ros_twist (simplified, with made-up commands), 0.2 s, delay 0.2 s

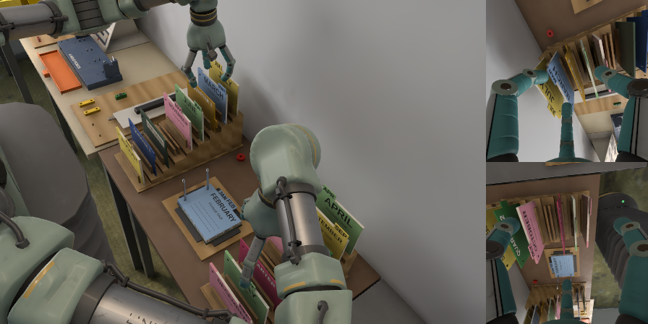R 417 -282 254, 0 1 -100, -81 59 0, 138, tips 0 -77 147, 67 38 147, -67 39 147. L 592 184 282, 9 1 -100, -99 -12 -9, 68, tips 0 51 147, 33 -19 147, -33 -19 147. Base. Camera 137 -542 870, 43 53 -73, 81 -58 5

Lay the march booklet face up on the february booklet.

right_twist: {linear: {x: 0.000, y: 0.002, z: 0.000}, angular: {x: 0.00, y: 0.00, z: 0.00}}
right_gripper: {position: 0.138}
right_thumb: {thumb_x: 0.000, thumb_y: 0.000, thumb_z: 0.000}
right_index: {index_x: 0.000, index_y: 0.000, index_z: 0.000}
right_middle: {middle_x: 0.000, middle_y: 0.000, middle_z: 0.000}
left_twist: {linear: {x: 0.047, y: 0.075, z: -0.086}, angular: {x: 0.01, y: -0.03, z: -0.12}}
left_gripper: {position: 0.036}
left_thumb: {thumb_x: 0.000, thumb_y: -0.036, thumb_z: 0.000}
left_index: {index_x: -0.012, index_y: 0.006, index_z: 0.000}
left_middle: {middle_x: 0.012, middle_y: 0.009, middle_z: 0.000}
cmd_vel: {linear: {x: 0.000, y: 0.000}, angular: {z: 0.00}}
